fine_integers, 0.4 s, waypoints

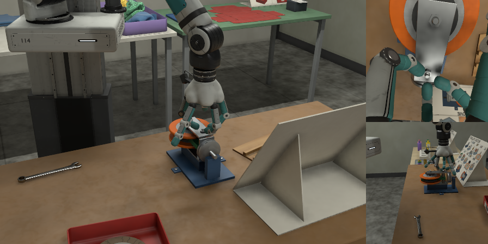R 405 468 122, 0 0 -100, 41 91 0, 22, tips 0 -19 132, 111 -36 131, 11 16 132, -11 16 132, -109 -35 133. Camera 1439 381 664, -89 3 -45, 3 100 1
40532,46787,12198,-6645,-30696,-18,2207,0,-1867,13188,11109,-3620,13058,1118,1580,13172,-1103,1557,13196,-10894,-3539,13274

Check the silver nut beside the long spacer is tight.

40540,46709,11566,-6721,-30645,-73,2053,0,-1738,13195,11210,-3664,12940,1078,1419,13220,-1085,1478,13178,-11266,-3692,12929
